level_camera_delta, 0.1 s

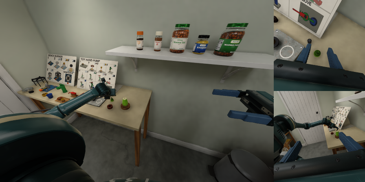R 283 194 224, -95 8 31, 31 5 95, 110. L -207 433 579, -4 71 70, 100 0 6, 48. Base. Camera 1276, 0 56 83, 100 0 0

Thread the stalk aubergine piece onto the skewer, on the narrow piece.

R500500500 L500514501500500500500 B500500500
